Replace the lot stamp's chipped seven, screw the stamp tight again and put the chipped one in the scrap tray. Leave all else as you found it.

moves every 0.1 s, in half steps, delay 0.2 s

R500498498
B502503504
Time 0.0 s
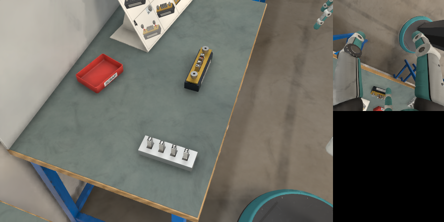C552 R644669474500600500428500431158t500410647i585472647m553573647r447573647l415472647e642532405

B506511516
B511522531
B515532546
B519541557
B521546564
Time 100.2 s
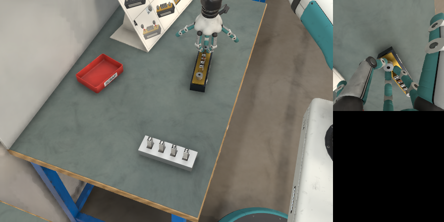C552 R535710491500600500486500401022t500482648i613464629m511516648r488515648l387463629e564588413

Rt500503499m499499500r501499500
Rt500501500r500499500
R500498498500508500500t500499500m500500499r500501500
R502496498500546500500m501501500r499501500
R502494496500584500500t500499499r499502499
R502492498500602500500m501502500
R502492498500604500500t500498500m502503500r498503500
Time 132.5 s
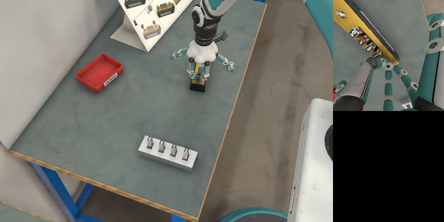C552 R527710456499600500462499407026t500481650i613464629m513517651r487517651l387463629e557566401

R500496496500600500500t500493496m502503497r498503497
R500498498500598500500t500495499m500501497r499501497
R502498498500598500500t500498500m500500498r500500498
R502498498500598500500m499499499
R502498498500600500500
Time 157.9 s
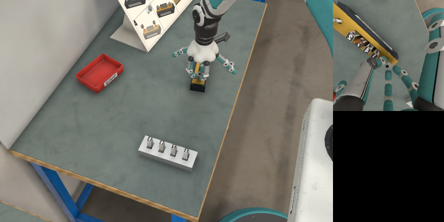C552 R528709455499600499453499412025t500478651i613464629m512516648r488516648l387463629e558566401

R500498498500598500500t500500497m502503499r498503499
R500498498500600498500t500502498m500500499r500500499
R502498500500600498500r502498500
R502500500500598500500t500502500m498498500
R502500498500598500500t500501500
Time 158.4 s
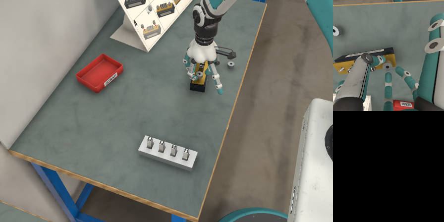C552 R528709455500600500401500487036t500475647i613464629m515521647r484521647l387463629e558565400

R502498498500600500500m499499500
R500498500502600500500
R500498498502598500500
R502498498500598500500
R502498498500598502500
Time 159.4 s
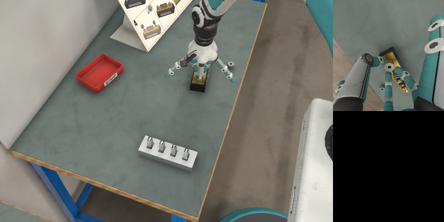C552 R527709455501600500519500598031t500476647i613464629m514519646r486519647l387463629e557566400

R502498498500600500500
R502498498500598500500
R502500498500598500500
R502502498500598500500
R502500498502600500500
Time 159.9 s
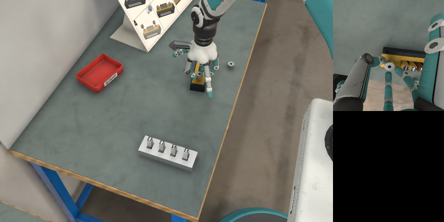C552 R527710455501600499591500542031t500476647i613464629m514519646r486519647l387463629e557566401

R502500500502600500500
R502500500500598500500
R502502498500592500500
R502500498500556500500
R500498498500518500500
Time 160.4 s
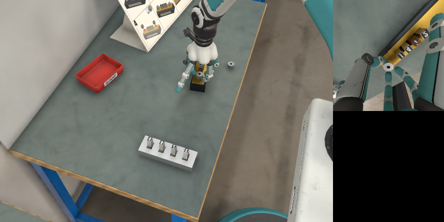C552 R528710456500600499587499450031t500476647i613464629m514519646r486519647l387463629e557567401

hold
hold
R502498498t500504500m498497500r502498500
Rt500505500
Rt500505500r502498500
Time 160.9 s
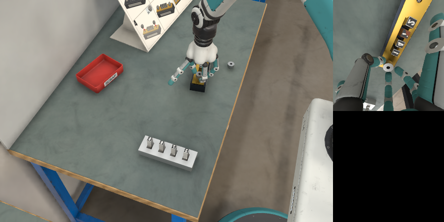C552 R527711456500600499572499430031t500476647i613464629m514519646r486519647l387463629e557567401

Rt500505500m498497500r502497500
Rt500505499
Rt500505499m498498500r502497500
Rt500505499m498497500
Rt500505499r502497500
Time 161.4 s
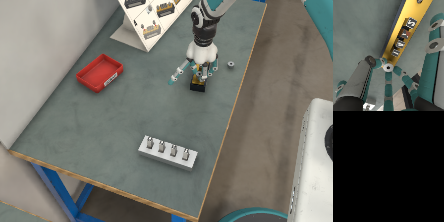C552 R527711456500600499572499430022t500481648i613464629m511516647r489515647l387463629e557567401

hold
Rm499497500
Rr501497500
hold
R504500496500494500500
R502500496500458500500
R502500496500422500500
R502500496500404500500
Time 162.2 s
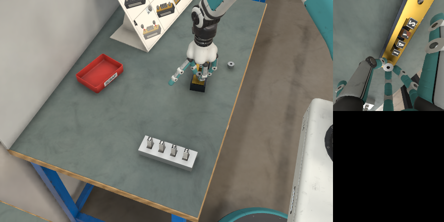C552 R527710456500600499576500435021t500481649i613464629m511514648r489514649l387463629e557567401

R502500496500400500500
R502500496500400500500
R502500496500400500500
R502500496500400500500
R502500496500400500500
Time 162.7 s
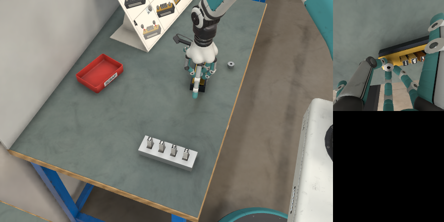C552 R527710456500600500598500519021t500481649i613464629m511515649r489514649l387463629e557567401

R502500496500398500500
R502500496500398500500
R502500496500400500500
R502500496500400500500
R502500496500400500500
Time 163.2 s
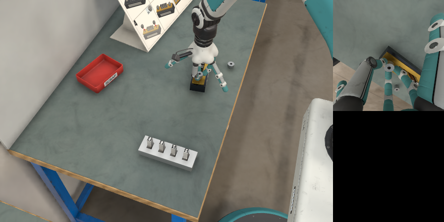C552 R527710456500600501541499591021t500482648i613464629m511516649r489514649l387463629e557566401

R502500496500400500500t500504499
R502500496500400498500
R502500498500400498500r503497498
R502500496498400500500
R502500496498400500500
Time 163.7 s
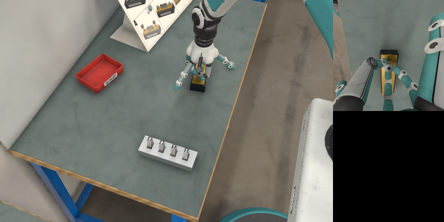C552 R527710456500600501450499586021t500483649i613464629m511517649r488515649l387463629e557566401

R502500496500400500500
R502500496500400500500
R502500496500400500500
R502500496500400500500
R502500496500400500500
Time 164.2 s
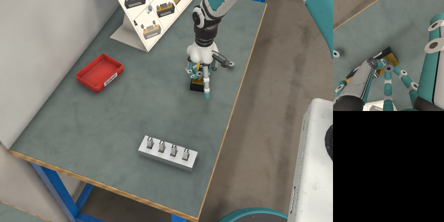C552 R528710456499600500400499509021t500483649i613464629m511516649r487515649l387463629e557566401

R502500496500400500500
R502500496500400500500
R501500494500402500500
R501500494500402500500
R501500494500400500500
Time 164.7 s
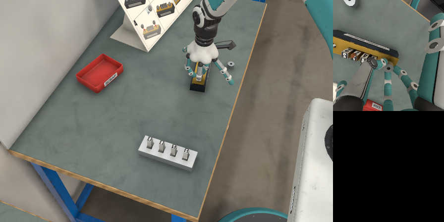C552 R528710456499600500434499425021t500483649i613464629m511516649r487515649l387463629e557567401

R501500494500400498500m499498499
R501498494500406498500
R503494494500442500500
R504490496500480500500
R504492496
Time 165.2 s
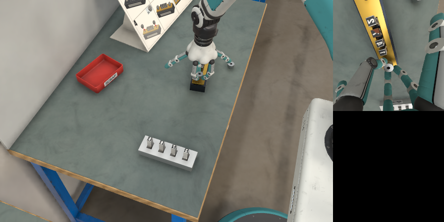C552 R527710456500600500517500401021t500482649i613464629m512515649r488514649l387463629e557567401

hold
hold
hold
R502494498
hold
R502492496
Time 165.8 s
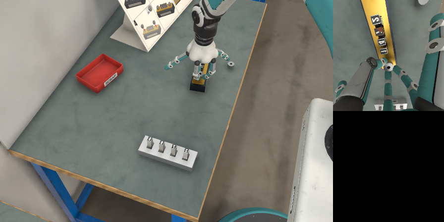C552 R528709456500600500520500402021t500482649i613464629m512515649r488514649l387463629e557566401

R500490496
hold
hold
hold
hold
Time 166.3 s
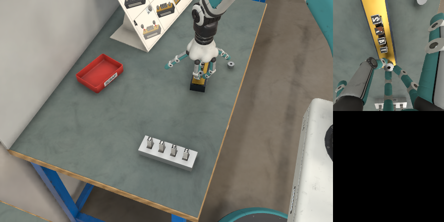C552 R528708455500600500520500402021t500482649i613464629m512515649r489515649l387463629e557565400

hold
R502490498500508500500
R502482498500518500500
R504480498500526502500
R506482497500532500500
R510488497500534500500
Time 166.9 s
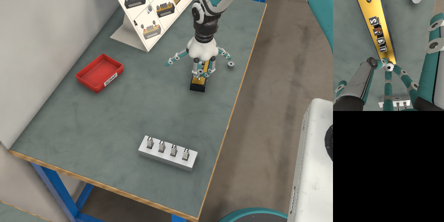C552 R528706456500600500511500401021t500482649i613464629m512515649r489515649l387463629e558564400

R510492497500534500500
R512494497500534500500
R512494497500534500500
R512496497500534500500
R514496497500534500500
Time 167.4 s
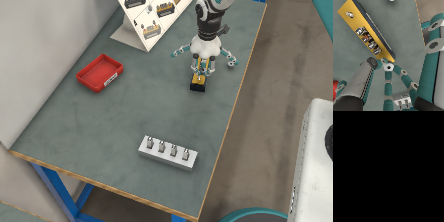C552 R530704455500600500479499402021t500482649i613464629m512515649r489515649l387463629e559561399

R514496497500534500500
R512496497500534500500
R512496497500534500500
R514494497500534500500
R516496494500534500500
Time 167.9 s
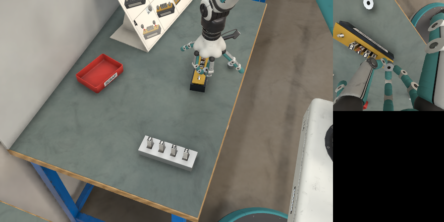C552 R533703455499600500448499415021t500482649i613464629m512515649r489515649l387463629e561560399

R517500494500532500500
R519502494500532500500
R521502494500534500500
R521504494500534500500
R519504494500534500500
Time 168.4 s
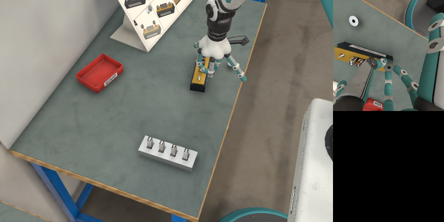C552 R537703454499600500423499436021t500482649i613464629m512515649r489515649l387463629e563559399

R519502494500534500500
R522502496500534500500
R522502496500534500500
R520504496500534500500
R520504496500534500500
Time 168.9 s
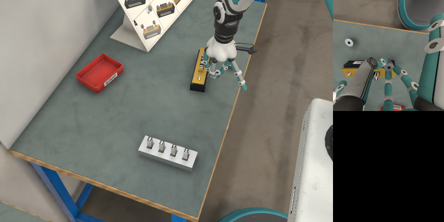C552 R543705453499600500407499464021t500482649i613464629m512515649r489515649l387463629e566558399

R519504494500534498500
R519506494502534498500
R517510494502534500500
R514518495500534500500
R512524497500534500500
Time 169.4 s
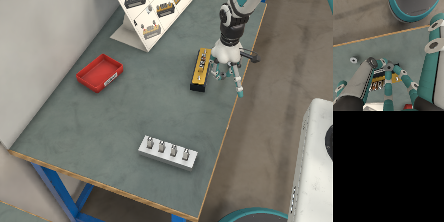C552 R548707452500600501400500497021t500482649i613464629m512515649r489515649l387463629e568558400

R508528497500532500500
R508528497500532500500
R508532495500526500500
R506534497502518502500
R502528498502512502500
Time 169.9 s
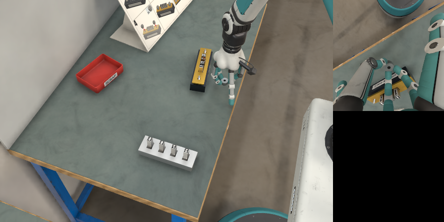C552 R550715452500600500404500528021t500482649i613464629m512515649r489515649l387463629e568563404

R502516498500506500500
R502506498
hold
hold
R500498496
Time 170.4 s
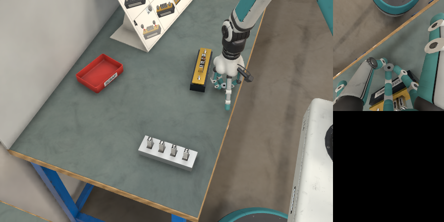C552 R551721452500600500406500535021t500482649i613464629m512515649r489515649l387463629e567568406

R500500496
R502504498
hold
R502502498
R502502498
R502502498
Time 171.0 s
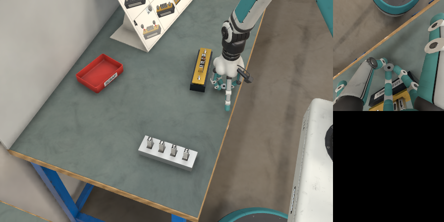C552 R551722452500600500406500535021t500482649i613464629m512515649r489515649l387463629e567569407

R500500500
R500500500
R502500498
R502500498
R502498498
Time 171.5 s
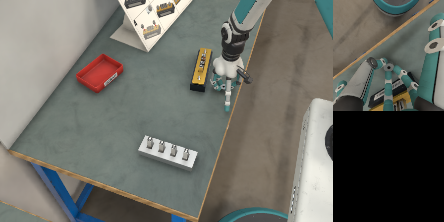C552 R550723452500600500406500535021t500482649i613464629m512515649r489515649l387463629e567570407

hold
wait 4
Rt500503499m499499499r501498499
Rt500501500m500499500r500499500
Rt500499500m500501500r500501500
Rm501501500r500501500
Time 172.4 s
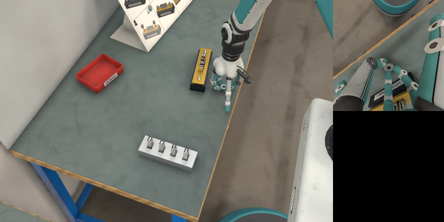C552 R551723452500600500406500535021t500482649i613464629m512515649r489515649l387463629e567570407

Rt500499500r499501500
Rt500499500m501501500r499501500
Rt500496500m502503500r498503500
Rt500494499m503505499r497504499
Rt500494498m503505498r497504498
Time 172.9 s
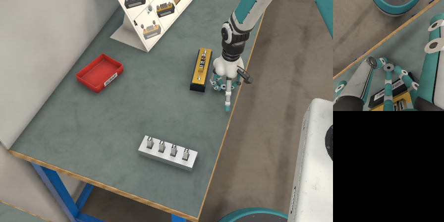C552 R551723452500600500406500535024t500480650i613464629m513517649r488516649l387463629e567570407

Rt500497498m501502498r499503498
Rr500501499
Rt500501499m499499500
R500494498
R500484498
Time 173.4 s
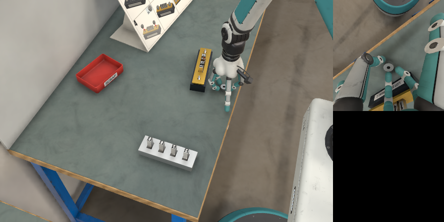C552 R551723452500600500406500535034t500475647i613464629m515520647r485520647l387463629e567570407

R502472496
R502460496
R502460498
R502476498
hold
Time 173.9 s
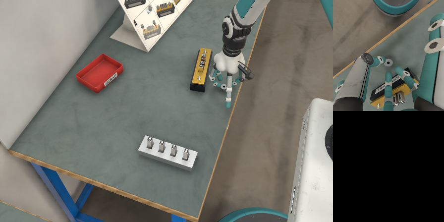C552 R550716452500600501406499535033t500475647i613464629m515520647r485520647l387463629e568565405

hold
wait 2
R498486502t500498500m501502500r499502500
R493472507500498500500t500494500m503505500r497505500
R489462509500496500500t500491500m505507500r495507500
R485460514500494500500t500489500m506509500r493509500
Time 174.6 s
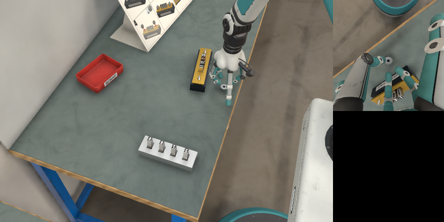C552 R550714452500600500406500535033t500475647i613464629m515520647r485520647l387463629e568563403

R478466524500494500500t500489500m507510500r493510500
R473474535500494500500
R471480535500492500500
R469482535500492500500
R469490535500494500500
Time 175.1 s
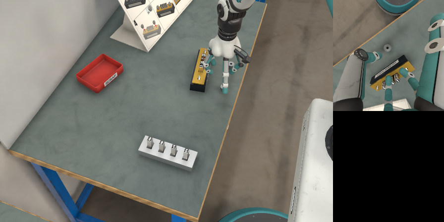C552 R545705458500600500405500530061t500461647i613464629m522531647r477531647l387463629e567560401

R467498536500494500500
R467504534
R467508532502496500500
R474518525502496500500
R484530516
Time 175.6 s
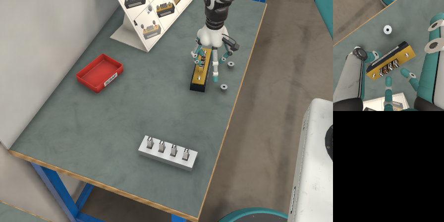C552 R536703468500600500403500524065t500459647i613464629m524533647r476533647l387463629e563567404

R491540507500498502500
R496542502
R500534500
R502524500
R502510498
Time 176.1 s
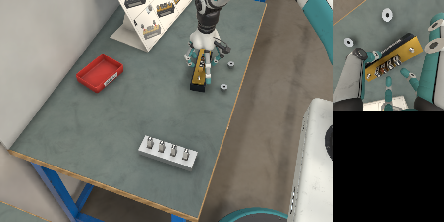C552 R531712473500600500402500522065t500459647i613464629m524533647r476533647l387463629e560577408

hold
hold
hold
R502500498t500502500m499498500r501498500
R502502500t500504499i499500501m498497499r502497499l500500501
Rt500512496i497501503m494491497r506491497l504501503
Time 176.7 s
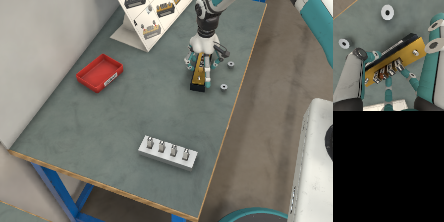C552 R531716473500600500402500522065t500459647i613464629m524533647r476533647l387463629e560579409

R502498498t500501500i500500501m499499500r501499500l500500501
Rt500508498i498501502m495493498r505493498l502501502
Rt500495502i501499499m501502501r498502501l497499497
Rt500508501m500499500r503495501l497499497
Rt500508502m497495501r503495501
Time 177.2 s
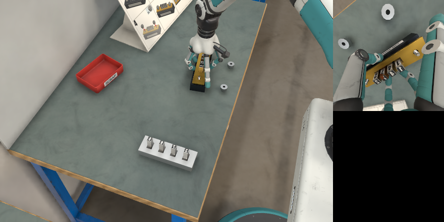C552 R531717473500600500402500522054t500466645i612464630m521529646r479529646l390464632e560580409

Rt500510501r503495501l497499497
Rt500511500m497494501r503494501
Rt500513499m497494501r503493501
Rt500514497m497493500r504491499
Rt500519493m497492499
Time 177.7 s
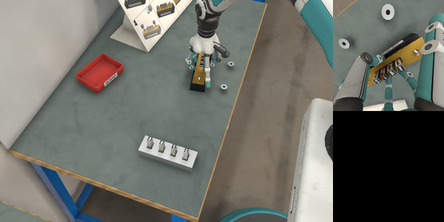C552 R531716473500600500402500522048t500472649i612463630m520528648r481528649l390464632e560580409

Rt500525488
Rt500526486
hold
hold
Rt500507495l498499498
